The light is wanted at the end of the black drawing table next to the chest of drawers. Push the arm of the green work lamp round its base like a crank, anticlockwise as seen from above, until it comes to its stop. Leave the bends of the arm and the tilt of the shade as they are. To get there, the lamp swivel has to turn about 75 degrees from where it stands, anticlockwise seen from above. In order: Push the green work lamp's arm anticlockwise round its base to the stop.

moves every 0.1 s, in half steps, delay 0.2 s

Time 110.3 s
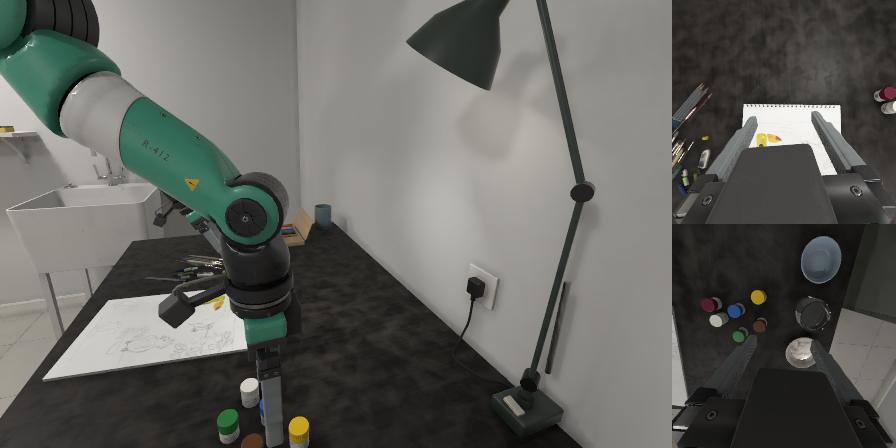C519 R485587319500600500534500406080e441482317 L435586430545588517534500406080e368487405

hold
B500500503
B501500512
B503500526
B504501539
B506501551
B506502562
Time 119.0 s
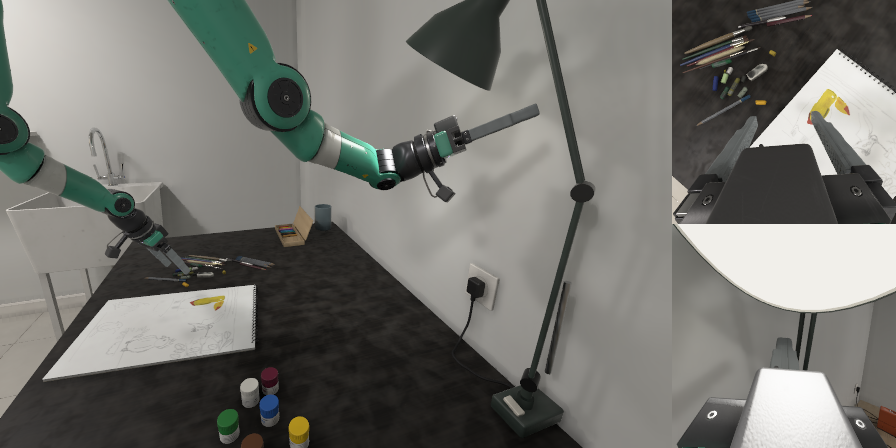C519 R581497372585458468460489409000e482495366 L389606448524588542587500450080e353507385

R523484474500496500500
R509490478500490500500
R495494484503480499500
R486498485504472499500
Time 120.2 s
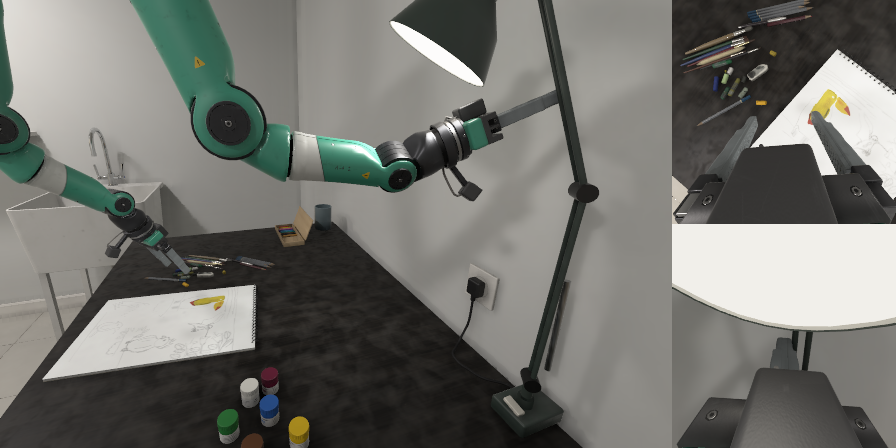C519 R583492363591458500497494400000e470504350 L389606448524588542587500450080e353507385

R493496469508464500500
R497496470508464502500
R499496470508462502500
R500496473508462502500
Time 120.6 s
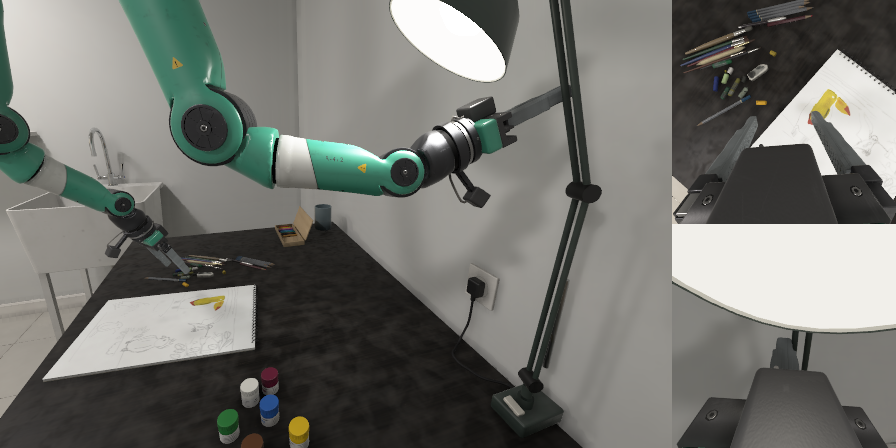C519 R581492359589458518519498402000e467505346 L389606448524588542587500450080e353507385

R504496474506466502500
R505496476506470502500
R507496479506474502500
R508496481506478502500
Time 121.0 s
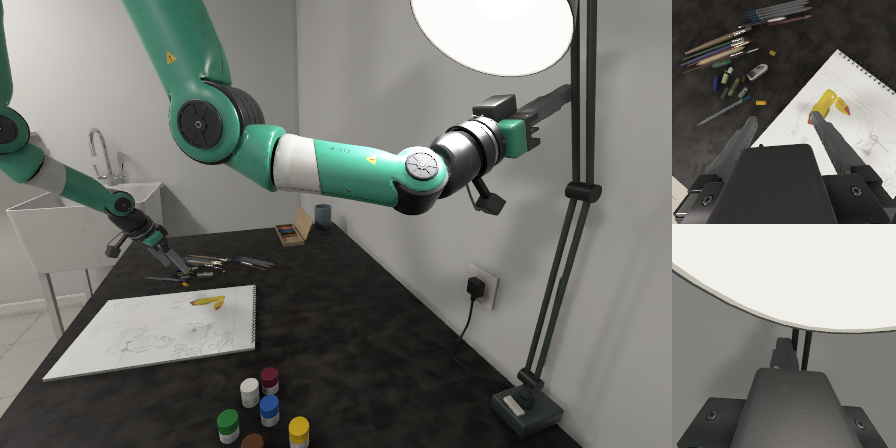C519 R580492356583458536540501409000e471504341 L389606448524588542587500450080e353507385

R507496483504482501500
R509496486503484503500
R508496488501488503500
R510496488502492501500
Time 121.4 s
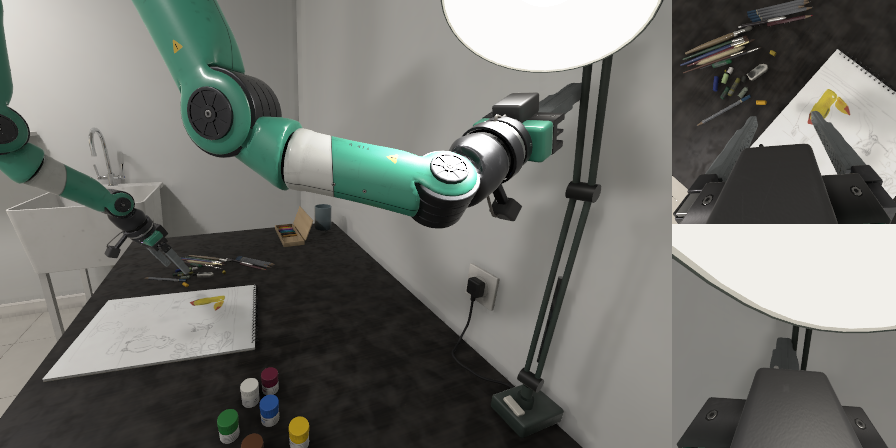C519 R580492353578458547553504415000e476501337 L389606448524588542587500450080e353507385

R510496488
R510496488502500501500
hold
hold
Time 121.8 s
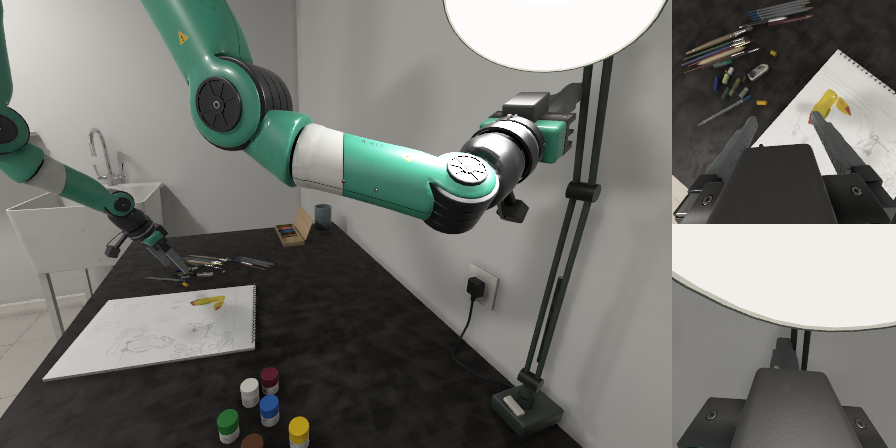C519 R580492353574458552559505420000e480499335 L388606448524588542587501450080e353507385

hold
R500496500
R487498509
R461510505
R433526494500502500540
R411552477500500500540
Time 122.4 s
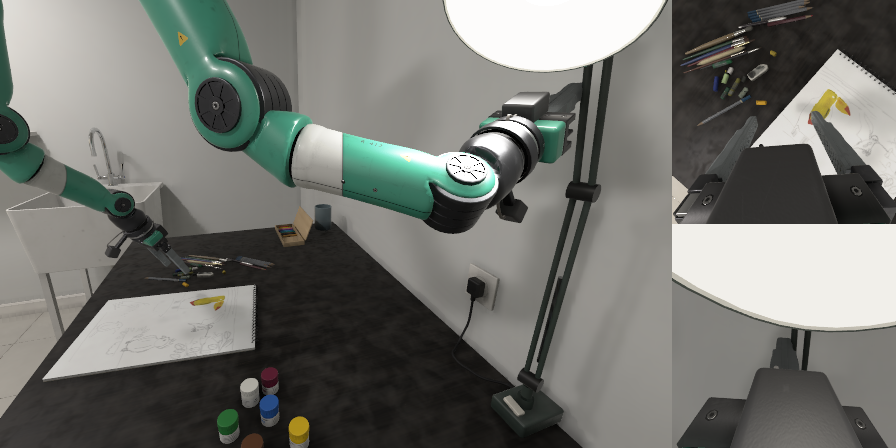C519 R580492353574458552559505419000e478500336 L389606448524588542587501450080e353507385

R402568464500500500540
R406582460501500498540
R414586461501500498540
R432576469501500498540
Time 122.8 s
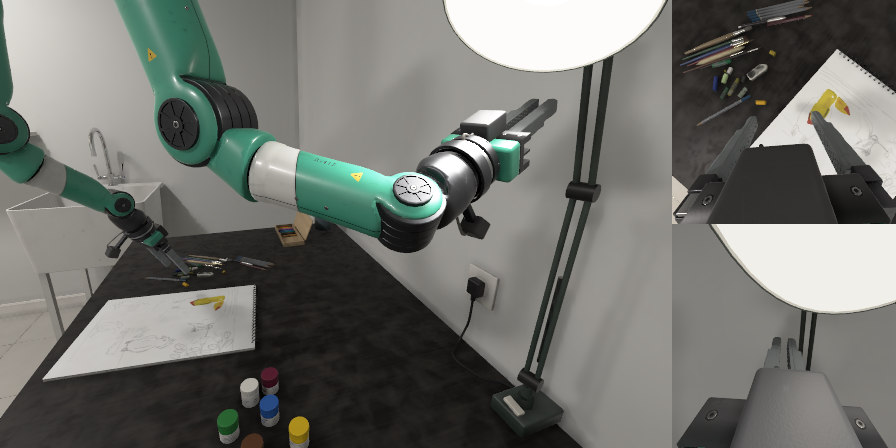C519 R567498350575458551558505419016e467504337 L389606448524588542587501450080e353507385

R453558477500498500535
R474534488500498500500
hold
hold
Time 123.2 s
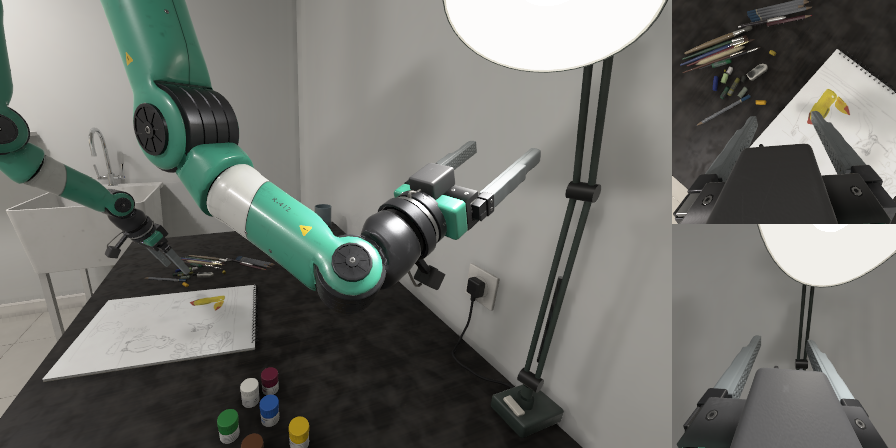C519 R555512345575458551558505419074e463505335 L389606448524588542587500450080e353507385

hold
hold
hold
hold
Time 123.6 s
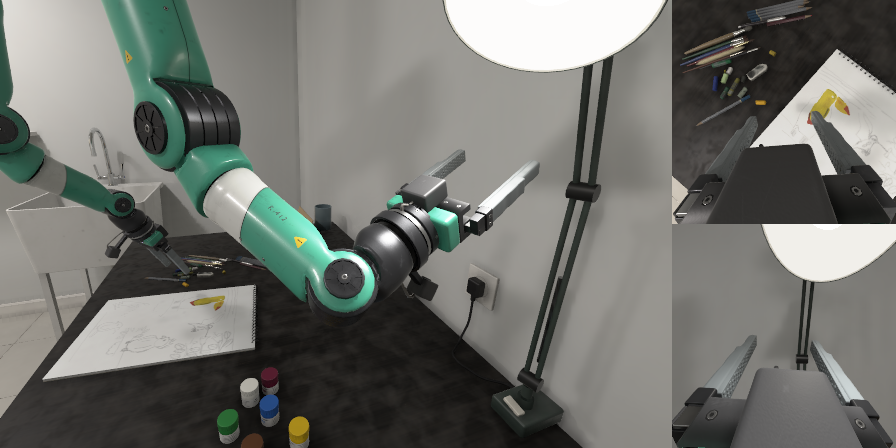C519 R554514344575458551558505419080e464505335 L389606448524588542587500450080e353507385

hold
hold
hold
hold
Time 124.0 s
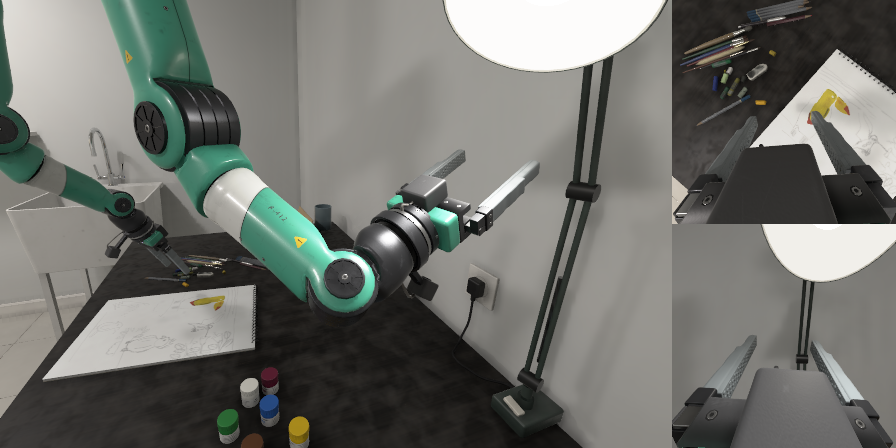C519 R554513344575458551558505419080e464505334 L389606448524588542587500450080e353507385

hold
hold
hold
hold
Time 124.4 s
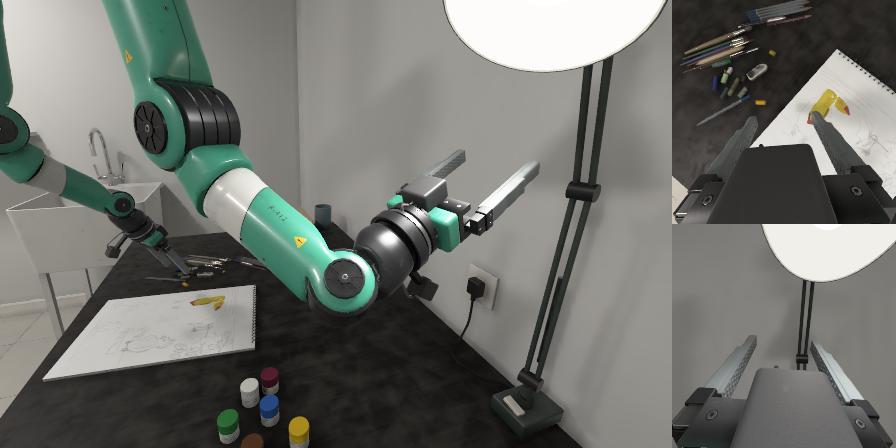C519 R554513344575458551558505419080e464505334 L389606448524588542587500450080e353507385

done
